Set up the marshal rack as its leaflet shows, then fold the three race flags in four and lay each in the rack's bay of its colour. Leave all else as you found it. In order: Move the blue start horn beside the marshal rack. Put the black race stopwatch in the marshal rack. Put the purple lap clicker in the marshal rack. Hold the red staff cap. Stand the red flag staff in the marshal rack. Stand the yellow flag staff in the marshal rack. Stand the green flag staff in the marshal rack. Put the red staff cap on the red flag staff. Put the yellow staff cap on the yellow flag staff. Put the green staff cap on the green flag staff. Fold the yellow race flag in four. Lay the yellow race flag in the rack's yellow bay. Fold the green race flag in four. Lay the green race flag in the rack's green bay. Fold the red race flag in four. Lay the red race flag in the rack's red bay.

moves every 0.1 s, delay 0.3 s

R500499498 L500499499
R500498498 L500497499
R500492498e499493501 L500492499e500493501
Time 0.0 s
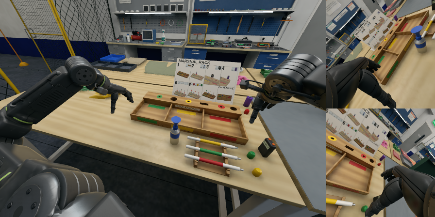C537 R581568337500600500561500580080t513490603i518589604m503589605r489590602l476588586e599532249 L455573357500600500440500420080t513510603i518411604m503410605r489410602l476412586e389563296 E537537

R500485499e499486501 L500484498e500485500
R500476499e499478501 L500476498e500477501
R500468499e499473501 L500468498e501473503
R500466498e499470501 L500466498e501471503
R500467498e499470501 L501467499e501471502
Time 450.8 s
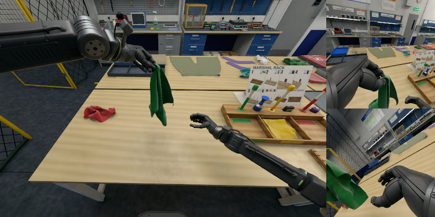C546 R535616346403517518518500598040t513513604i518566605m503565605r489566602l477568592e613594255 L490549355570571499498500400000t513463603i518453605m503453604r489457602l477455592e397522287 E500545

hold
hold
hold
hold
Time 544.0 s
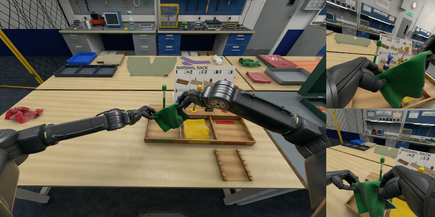C546 R515592346439579497496501600000t513535604i517547606m503548605r490542602l477544592e607573285 L489609349580560500500500400000t514464602i518451605m503451604r489455602l476454592e391570287 E500545

R499509493500503516500 L493482494500501519500
R499508494500502512500 L495482493500500518500
R499505495 L495483493500500518500
R499502497500500504500 L496484492500500518500
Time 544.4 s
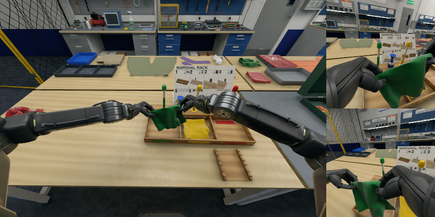C546 R515594344425566499499500600000t513535604i517547606m503548605r490542602l477544592e610578278 L486604348567575499499500400000t514464602i518451605m503451604r489455602l476454592e390560290 E500545

R500500498 L496485492500500518500
L497487491500500518500e511477510
L498489492500501516500e511478509
L498491494500500512500
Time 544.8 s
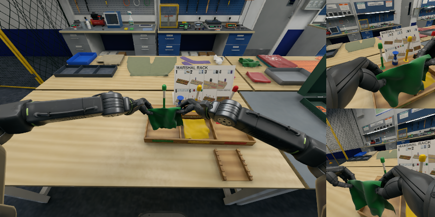C546 R515595343419559500500500600000t513535604i517547606m503548605r490542602l477544592e611579276 L484599346551586499500500400000t514464602i518451605m503451604r489455602l476454592e393552292 E500545

L499494496500500507500
L500496498500500504500
hold
L500499499
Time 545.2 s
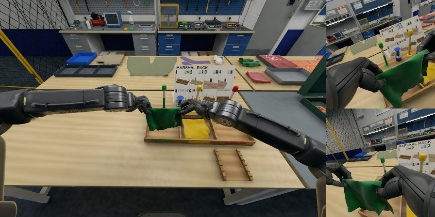C546 R515595343419559500500500600000t513535604i517547606m503548605r490542602l477544592e611579276 L483596344536593499499500400000t514464602i518451605m503451604r489455602l476454592e395546294 E500545

hold
hold
hold
hold
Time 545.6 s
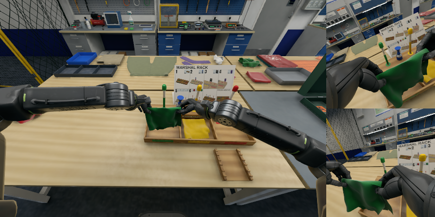C546 R515595343419559500500500600000t513535604i517547606m503548605r490542602l477544592e611579276 L483595344534594499499499400000t514464602i518451605m503451604r489455602l476454592e396546295 E500545

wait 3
R499504495499501500500 L499504496
R499510491 L499509493499501500500
R499517487498501500500 L498517489498501500500
R499522485497501500500 L498523487497502500500
R499527484496502500500e501509491 L498528487496502499500
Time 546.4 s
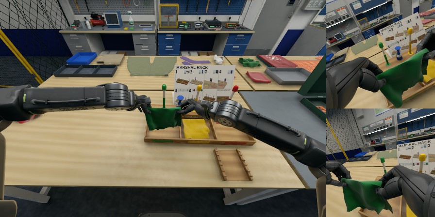C546 R515596342419559500501501600000t513535604i517547606m503548605r490542602l477544592e611580275 L483596343534594499499499400000t514464602i518451605m503451604r489455602l476454592e396546295 E500545

R498529483496502500500e500510491 L498530488496502499500
R498530485497502500500 L497532489496501500500
R498530486497502500500 L497532490496501500500
R499532488497501500500 L498533490497501500500
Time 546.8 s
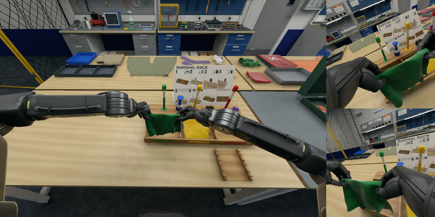C546 R514604338419559500503504600000t513535604i517547606m503548605r490542602l477544592e612583272 L483604339534594495497496400000t514464602i518451605m503451604r489455602l476454592e395551294 E500545

R500534490497501500500 L499533491
R501535491497500500500 L499533492498500500500e502515501
R501534493 L499532494498500500500
R501531495498500499500 L500527496498500500500
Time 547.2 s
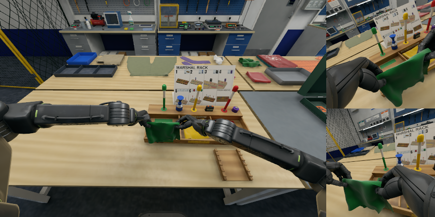C546 R514614334419559499504508600000t513535604i517547606m503548605r490542602l477544592e611587269 L482615336534594491496492400000t514464602i518451605m503451604r489455602l476454592e395556294 E500545

R500526499498500499500 L501522499498500500500
R499519507497500498500 L501516509498500500500
R498513517497500498500 L501511520498500500500
R499510528497500498500 L501509529497500500500
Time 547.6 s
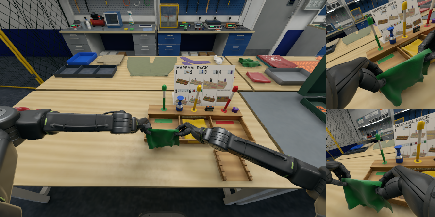C546 R514625333419559497504510599000t513535604i517547606m503548605r490542602l477544592e610591267 L482625335534593489496490401000t514464602i518451605m503451604r489455602l476454592e396561294 E500545

R500509535498500497500 L500509534
R500509536498500496500 L500509534498500501500e517498513
R499508534499499494500e484493528 L499511532e516499512
R498509531499499493500e483494528 L499511529
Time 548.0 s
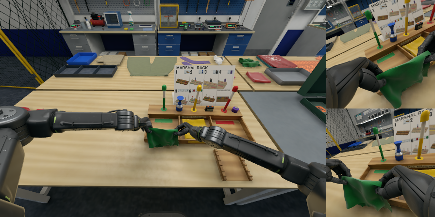C546 R514629340420560495504513599000t513535604i517547606m503548605r490542602l477544592e607592272 L482628343534593486496486401000t514464602i518451605m503451604r489455602l476454592e399562297 E500545

R498509529500499492500e483494526 L499511527501500501500
R498509525500500493500 L500509523
R498507519500500494500 L501507517501500501500
R500504512 L501504510
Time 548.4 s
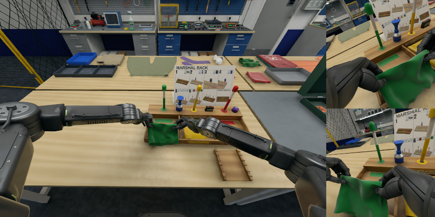C546 R514633351424565493504515599000t513535604i517547606m503548605r490542602l477544592e602589281 L482632353533593484496485401000t514464602i518451605m503451604r489455602l476454592e404562300 E500545

hold
hold
R500499499
R499499499501500500500
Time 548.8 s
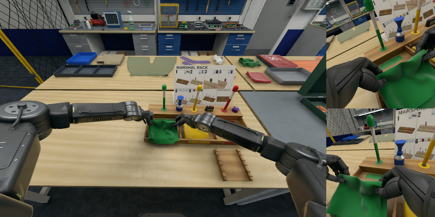C546 R514635356428569493504515599000t513535604i517547606m503548605r490542602l477544592e598589284 L482634357532593485496485401000t514464602i518451605m503451604r489455602l476454592e407563302 E500545

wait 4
R500500501500500499500 L499500501
R500502503500500498500 L499502503
R500502505500499497500 L499503504500500501500
R500503506500499496500 L499503505
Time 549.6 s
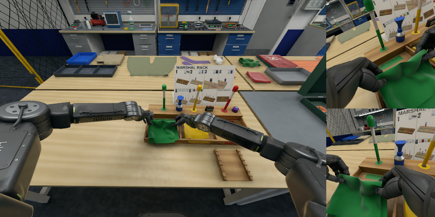C546 R513635356428569493504514599000t513535604i517547606m503548605r490542602l477544592e598589285 L482634357532593485496486401000t514464602i518451605m503451604r489455602l476454592e407563302 E500545

R500502506500499496500 L499503505
R500502506500500496500 L500502504500500501500
R499502505500500496500 L500502504
R499502505500500496500 L500502504
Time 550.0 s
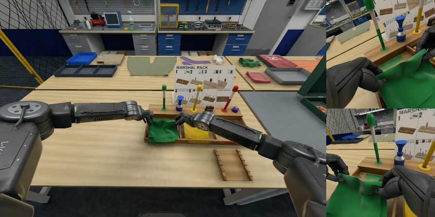C546 R514636358430571493504514599000t513535604i517547606m503548605r490542602l477544592e597588286 L482635359532594485496486401000t514464602i518451605m503451604r489455602l476454592e408563302 E500545

R499502505500499496500 L500502505501500501500
R500502506500499496500 L500502505
R500502506500499496500 L499502505
R499502506500500496500 L499502505500500501500
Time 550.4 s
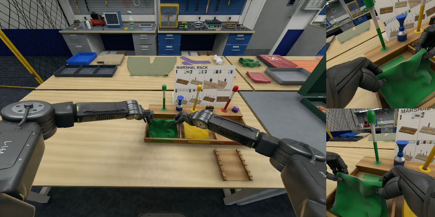C546 R513637360433574492504514599000t513535604i517547606m503548605r490542602l477544592e595588288 L482636361531594485496485401000t514464602i518451605m503451604r489455602l476454592e409564303 E500545

R499501506500500496500 L499501505
R499501506500500496500 L500501505
R500501507 L500501505500500501500
R500502507500499497500 L500502505
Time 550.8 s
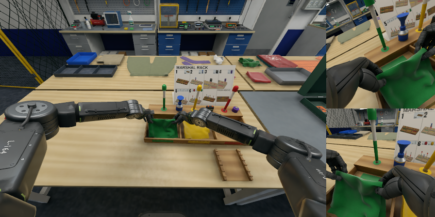C546 R513638362436577492504514599000t513535604i517547606m503548605r490542602l477544592e593588290 L482637363530594485496486401000t514464602i518451605m503451604r489455602l476454592e411564304 E500545

R499502507500499496500 L499502505
R500502507500499496500 L500502505501500501500
R500501506500500496500 L500501505
R500502506500500496500 L500501505
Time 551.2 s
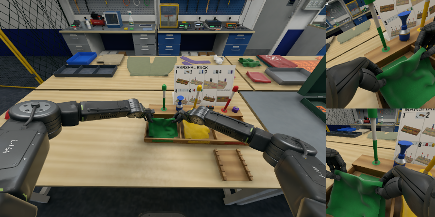C546 R513638364439579491504514599000t513535604i517547606m503548605r490542602l477544592e591587292 L482638365529594485496485401000t514464602i518451605m503451604r489455602l476454592e412564304 E500545

R500502506500500496500 L500501504500500501500
R500502506500499496500 L499501504
R500501506500499496500 L499502505500500501500
R500501505 L500502505500500501500
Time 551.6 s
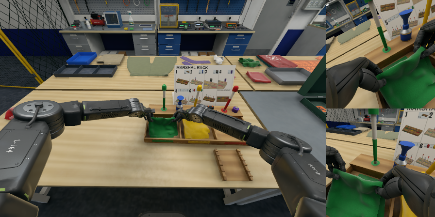C546 R514639367443582490504514599000t513535604i517547606m503548605r490542602l477544592e589587294 L482638367528595485496486401000t514464602i518451605m503451604r489455602l476454592e414565305 E500545

R500501504500500497500 L500502505e510499505
R500501503i500492497 L500501505500500501500
R500500502500500498500 L500501506
R500500502500500498500 L500502506500500502500
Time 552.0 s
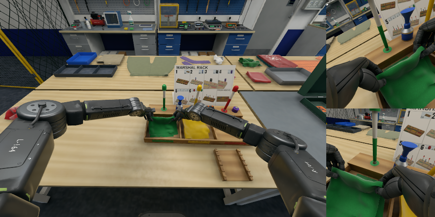C546 R514640369446584490503514599000t513535604i517547606m503548605r490542602l477544592e587586295 L482639369527595485496485401000t514464602i518451605m503451604r489455602l476454592e415565306 E500545

L500502506
L500502505
L500501503501500501500
hold
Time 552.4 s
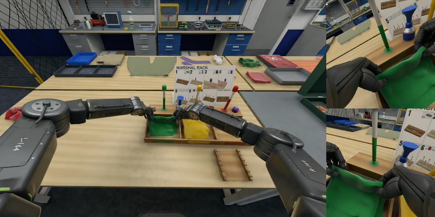C546 R514641370448585490504514599000t513535604i518547606m503548605r490542602l477544592e586586296 L482640371526595485496485401000t514464602i518451605m503451604r489455602l476454592e418565307 E500545

hold
hold
hold
hold
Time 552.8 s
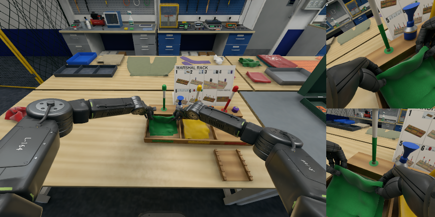C546 R514641370448585490504514599000t513535604i518547606m503548605r490542602l477544592e585586296 L482641372525596485496486401000t514464602i518451605m503451604r489455602l476454592e419565307 E500545

hold
R500501499 L500500499
R500503499t500503499i500497499m500501500r500504500l499504500 L500501499t499500500i500501499m500499500r500496500l500496500
Rt500492500i500505499m500506500r500512501l499510500 L500502498t499509502i500495500m500494501r500490500l500493500
Rt500486501i500510500m500509501r500516501l500514500 L500501498t499514502i500491500m500492501r500492500l500490500
Rt500485501i500511500r500511500 Lt499514502r500492500
